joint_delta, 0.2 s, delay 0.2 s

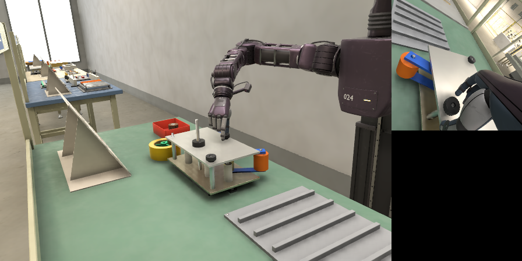R joints 108 69 -115 114 94 -43 -3, 466 -207 123, -1 0 -100, 70 72 -1, 31, tips 13 9 104, 13 69 105, 6 36 63, -8 34 55, -18 33 50. Torso joints 657. Base. Camera 967 615 445, -42 -86 -30, -89 46 -7

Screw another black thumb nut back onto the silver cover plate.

R500501500501497501501493t500506500i500495500m500500500r500500500l501500500 B500500500
